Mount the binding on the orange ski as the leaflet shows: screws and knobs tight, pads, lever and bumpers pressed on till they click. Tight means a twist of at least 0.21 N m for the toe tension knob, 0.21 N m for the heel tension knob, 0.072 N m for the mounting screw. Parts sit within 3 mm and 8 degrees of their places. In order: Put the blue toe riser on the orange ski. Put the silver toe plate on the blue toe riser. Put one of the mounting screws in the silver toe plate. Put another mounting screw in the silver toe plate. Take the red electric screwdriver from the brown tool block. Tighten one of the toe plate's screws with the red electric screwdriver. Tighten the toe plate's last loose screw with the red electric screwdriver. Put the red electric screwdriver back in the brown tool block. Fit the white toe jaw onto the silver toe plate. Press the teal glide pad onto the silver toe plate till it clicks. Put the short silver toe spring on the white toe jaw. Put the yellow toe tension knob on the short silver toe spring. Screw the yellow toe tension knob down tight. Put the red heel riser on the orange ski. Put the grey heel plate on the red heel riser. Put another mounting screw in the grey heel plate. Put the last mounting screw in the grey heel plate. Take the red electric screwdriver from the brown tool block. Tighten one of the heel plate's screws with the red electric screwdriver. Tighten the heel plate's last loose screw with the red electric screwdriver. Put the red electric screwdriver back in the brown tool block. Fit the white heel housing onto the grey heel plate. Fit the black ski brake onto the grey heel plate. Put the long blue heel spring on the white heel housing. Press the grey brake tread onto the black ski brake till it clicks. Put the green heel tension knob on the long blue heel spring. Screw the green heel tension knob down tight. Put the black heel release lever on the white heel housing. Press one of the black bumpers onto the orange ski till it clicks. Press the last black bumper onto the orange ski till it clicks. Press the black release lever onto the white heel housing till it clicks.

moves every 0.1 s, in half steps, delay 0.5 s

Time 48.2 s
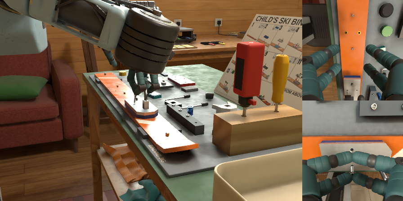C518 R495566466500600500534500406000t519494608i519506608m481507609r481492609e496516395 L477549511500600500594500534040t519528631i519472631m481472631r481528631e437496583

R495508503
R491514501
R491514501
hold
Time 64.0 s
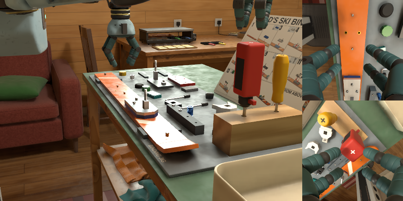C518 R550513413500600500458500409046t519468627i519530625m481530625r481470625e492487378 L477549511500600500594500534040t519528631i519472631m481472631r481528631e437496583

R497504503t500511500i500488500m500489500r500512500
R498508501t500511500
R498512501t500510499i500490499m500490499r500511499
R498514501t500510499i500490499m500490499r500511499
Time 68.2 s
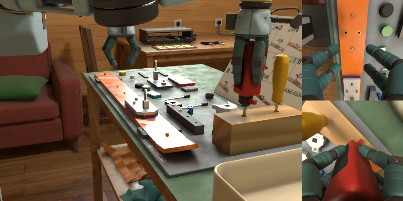C518 R551538413500600500458500409018t519483629i519517630m481519630r481481631e488494373 L477549511500600500594500534040t519528631i519472631m481472631r481528631e437496583

R494412506t499518492i500470483m500467481r500535480
R490412512t499521490i500466480m500463477r500538476
R479420521t499524488i500463476m500460473r500541472
R451448550
R421478581
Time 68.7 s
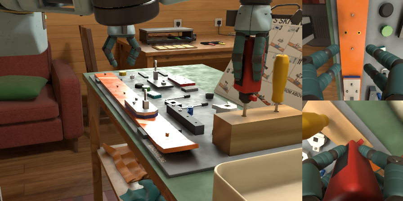C518 R551534412500600500458500409017t519483629i519517630m481519630r481481631e489493374 L478549510500600500594500534040t519528631i519472631m481472631r481528631e437496583

R395502606
R380514620e490506486
R374518627
R371520628
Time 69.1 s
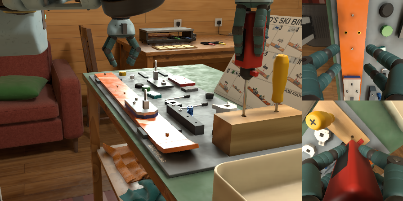C518 R550522413500600500458500409017t519484629i519516629m481519630r481481630e490490375 L477549510500600500594500534040t519528631i519472631m481472631r481528631e437496583

R369522629
R369522627
R371522628
R377520623
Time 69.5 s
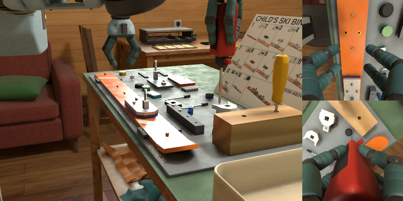C518 R537520427501600500458500409017t519484629i519516629m481519630r481481630e491490376 L477549511500600500594500534040t519528631i519472631m481472631r481528631e437496583

R393518603
R417514581
R446508553
R470504529
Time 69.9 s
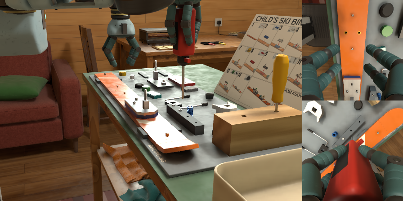C518 R518523446501600499458500409017t519484629i519516629m481519630r481481630e495490383 L477549511500600500594500534040t519528631i519472631m481472631r481528631e437496583

hold
hold
R496500505
hold
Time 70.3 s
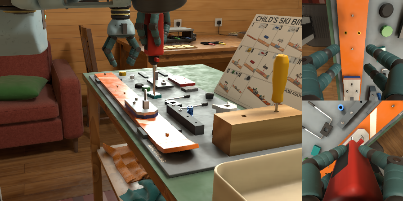C518 R501526463501600499458500409017t519484629i519516629m481518630r481481630e501491396 L477549511500600500594500534040t519528631i519472631m481472631r481528631e437496583

hold
hold
R498500506
R500502506
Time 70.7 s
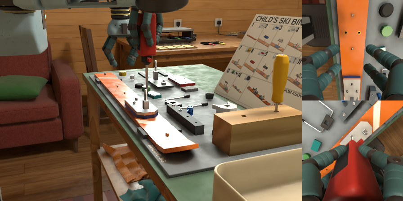C518 R498527466500600500458500409016t519484629i519516629m481518630r481481630e502491399 L478549510500600500594500534040t519528631i519472631m481472631r481528631e437496583

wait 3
Rt499522489i501463476m501460473r501541472
Ri501463476m501460473r501541472
Ri501463476m501460473r501541472
R497502503i501463476m501460473r501541472
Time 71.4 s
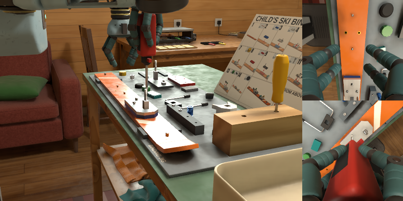C518 R498527466500600500458500409016t519484629i519516629m481518630r481481630e502491399 L477549511500600500594500534040t519528631i519472631m481472631r481528631e437496583

R497504503i501463475m501460473r501541472
R497508503
R497510503i501463476m501460473r501541472
R497512503i501463476m501460473r501541472
R497512503i501463476m501460473r501541472
R497512503i501463476m501460473r501541472
R499514504i501463476m501460473r501541472
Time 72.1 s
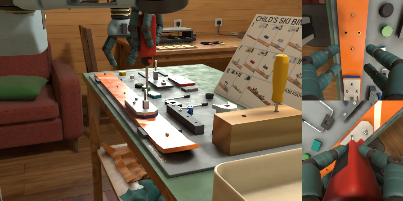C518 R498528466500600500458500409016t519484629i519516629m481518630r481481630e502492399 L477549511500600500594500534040t519528631i519472631m481472631r481528631e437496583

R499514504i501463476m501460473r501541472
R499514504i501463476m501460473r501541472
R497510503i501463476m501460473r501541472
R497508503t498522489i502463476m501460473r501541472
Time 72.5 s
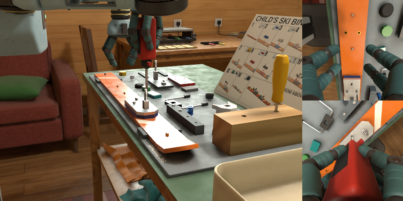C518 R498530466500600500458500409016t519484629i519516629m481518630r481481630e502493399 L477549511500600500594500534040t519528631i519472631m481472631r481528631e437496583

Ri502463476m502460473r501541472
Ri502463475m502460473r502541472
Ri502463475m502460473r502541472
Ri502463475m502460472r502541471
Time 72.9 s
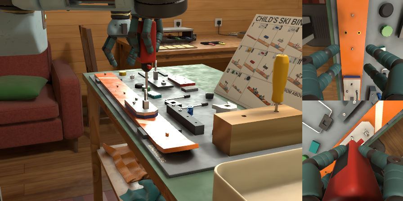C518 R498532466500600500458500409016t519484629i519516629m481518630r481481630e502493399 L477549511500600500594500534040t519528631i519472631m481472631r481528631e437496583

Ri502464476m502460473r502541472
R499508504i502464476m502460473r502541472
Ri502464476m502460473r502541472
Ri502464476m502460473r502541472
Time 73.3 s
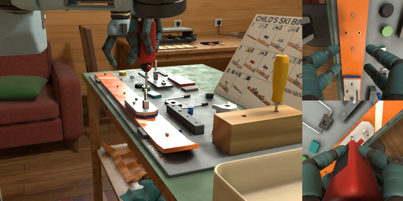C518 R498532466500600500458500409016t519484629i519516629m481518630r481481630e502494398 L477549511500600500594500534040t519528631i519472631m481472631r481528631e437496583

Ri502464476m502460473r502541472
Ri502464476m502460473r502541472
Ri502464476m502460473r502541472
R499508504i502464476m502460473r502541472
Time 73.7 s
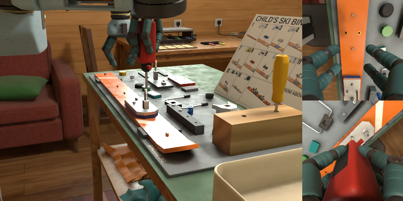C518 R498532466500600500458500409016t519484629i519516629m481518630r481481630e502494398 L477549511500600500594500534040t519528631i519472631m481472631r481528631e437496583

Ri502464476m502460473r502541472
Ri502464476m502460473r502541472
Ri502464476m502460473r502541472
Ri502464476m502460473r502541472
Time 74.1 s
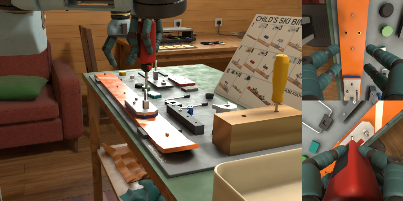C518 R498532466500600500458500409016t519484629i519516629m481518630r481481630e502494398 L477549511500600500594500534040t519528631i519472631m481472631r481528631e437496583

Ri502464476m502460473r502541472
Ri502464476m502460473r502541472
R499508504i502464476m502460473r502541472
Ri502464476m502460473r502541472
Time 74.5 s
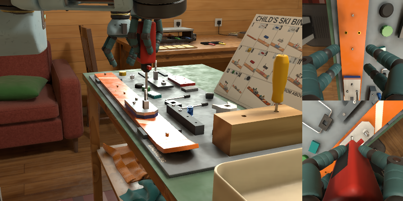C518 R498532466500600500458500409016t519484629i519516629m481518630r481481630e502494398 L477549511500600500594500534040t519528631i519472631m481472631r481528631e437496583

Rt499522490i502464476m502460473r502541472
Ri502464476m502460473r502541472
Ri502464475m502460472r502541471
Ri502464475m502460472r502541471
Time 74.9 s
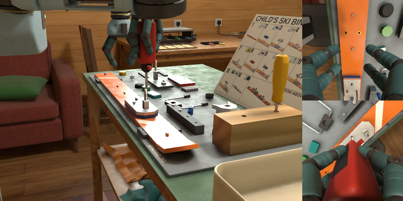C518 R498532466500600500458500409016t519484629i519516629m481518630r481481630e502494398 L477549511500600500594500534040t519528631i519472631m481472631r481528631e437496583

Ri502464476m502460473r502541472
R498508506i502464476m502460473r502541472
Ri502464476m502460473r502541472
Ri502464476m502460473r502541472
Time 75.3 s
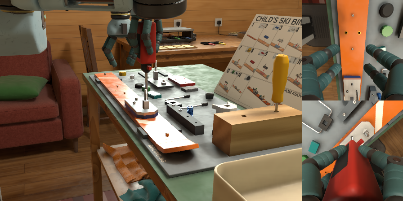C518 R498532466500600500458500409016t519484629i519516629m481518630r481481630e502494398 L477549511500600500594500534040t519528631i519472631m481472631r481528631e437496583

R499508504i502464476m502460473r502541472
Ri502464476m502460473r502541472
Ri502464476m502460473r502541472
Ri502464476m502460473r502541472
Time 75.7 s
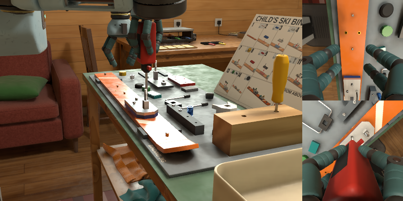C518 R498532466500600500458500409016t519484629i519516629m481518630r481481630e502494398 L477549511500600500594500534040t519528631i519472631m481472631r481528631e437496583

Ri502464476m502460473r502541471
Ri502464476m502460473r502541471
R499508504i502464476m502460473r502541471
Ri502464476m502460472r502541471
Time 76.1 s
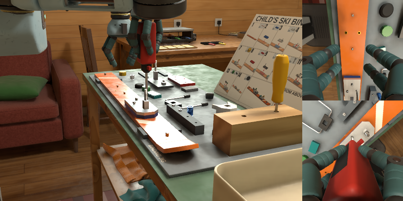C518 R498533466500600500458500409016t519484629i519516629m481518630r481481630e502494398 L477549511500600500594500534040t519528631i519472631m481472631r481528631e437496583

Ri502464476m502460472r502541471
Rt498521490i502464476m502460473r502541471
Ri502464476m502460473r502541471
Ri502464476m502460473r502541471
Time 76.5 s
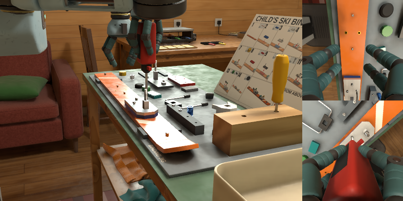C518 R498533466500600500458500409016t519484629i519516629m481518630r481481630e502494398 L477549511500600500594500534040t519528631i519472631m481472631r481528631e437496583

Ri503464476m502460472r502541471
R499508504498500499500i503464476m502460472r502541471
Ri503464476m502460472r502541471
Ri503464476m502460472r502541471
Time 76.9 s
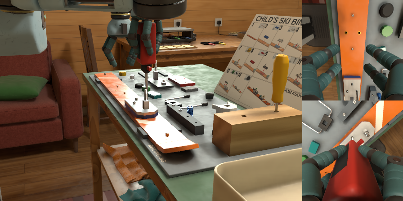C518 R498533466500600500458500409016t519484629i519516629m481518630r481481630e502494398 L477549511500600500594500534040t519528631i519472631m481472631r481528631e437496583

Ri503464476m502460472r502541471 L499502504
Ri503464476m502460472r502541471
Ri503464476m502460472r502541471
Rt499522490i503464476m502460472r502541471
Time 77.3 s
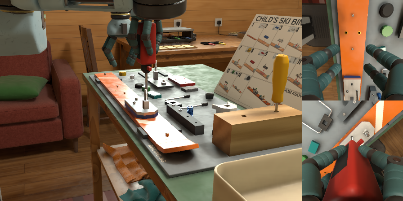C518 R498533466500600500459500409016t519484629i519516629m481518630r481482630e502494398 L477549511500600500594500534040t519528631i519472631m481472631r481528631e437496583

Ri503464476m502460472r502541471
Ri503464476m502460472r502541471
Ri503464476m503460472r502541471
Ri503464476m503460472r502541471
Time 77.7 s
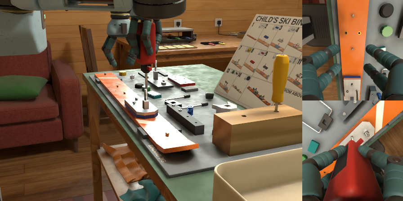C518 R498533466501600499460500408017t519483629i519516629m481518630r481482630e502494399 L477549511500600500594500534040t519528631i519472631m481472631r481528631e437496583

Ri503464476m503460472r502541471
R499506504499498502500i503464476m503460472r502541471
R499504504500488500500i503464476m503460472r502541471e484498449
R499502504500484500500i503464476m503460472r503541471
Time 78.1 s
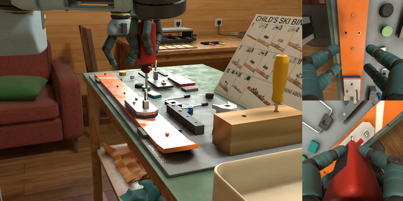C518 R498533466501600500460500408017t519483629i519516629m481518630r481482630e502494398 L477549511500600500594500534040t519528631i519472631m481472631r481528631e437496583

Ri503464476m503460472r503541471
R497498503i503464476m503460472r503541471
R497488503i503464476m503460472r503541471
R487480500498502499500i503464476m503460472r503541471
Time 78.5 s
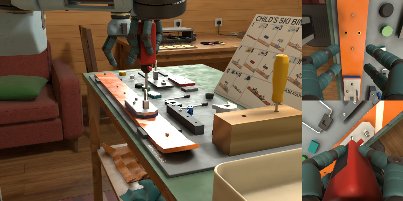C518 R498533466500600500460500408017t519484629i519516629m481518630r481481630e502494398 L477549511500600500594500534040t519528631i519472631m481472631r481528631e437496583

R471472493500506500500i503464476m503460472r503541470
R455472489500512500500i503464476m503460472r503541470
R450476485500514500500i503464476m503460472r503541470
R457482489499512502500i503464476m503460472r503541470
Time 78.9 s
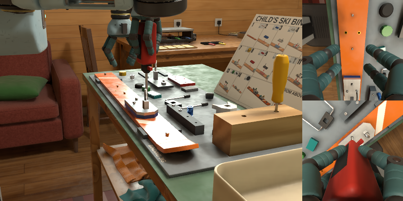C518 R498533466500600500466500406017t519484629i519516629m481518630r481481630e502493398 L477549511500600500594500534040t519528631i519472631m481472631r481528631e437496583

R473490494i503464476m503460472r503541470
Ri503464476m503460472r503541470
R493498502i503464476m503460472r503541470
Ri503464476m503460472r503541470
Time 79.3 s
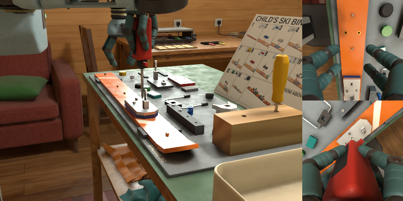C518 R494529465501600500463500407017t519484629i519516629m481518630r481481630e501491398 L477549511500600500594500534040t519528631i519472631m481472631r481528631e437496583

Ri503464476m503460472r503541470
Ri503464476m503460472r503541470
R496502505i503464476m503460472r503541470
R498504506502500501500i503464476m503460472r503541470
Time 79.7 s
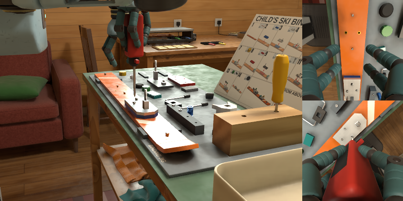C518 R490527463500600500459500409017t519484629i519516629m481518630r481481630e501490397 L477549511500600500594500534040t519528631i519472631m481472631r481528631e437496583

R496508505i503464476m503460472r503541470
R498510506i503464476m503460472r503541470
R496512505i503464476m503460472r503541470
R498512506i503464476m503460472r503541470
R499512504i503464476m503460472r503541470
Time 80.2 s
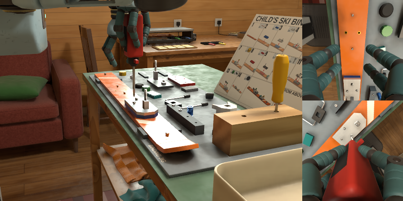C518 R490527463500600500459500409017t519484629i519516629m481518630r481481630e501490397 L477549511500600500594500534040t519528631i519472631m481472631r481528631e437496583

R499512504i503464476m503460472r503541470
R497514503i503464476m503460472r503541470
R497514503i503464476m503460472r503541470
R496512505i503464476m503460472r503541470
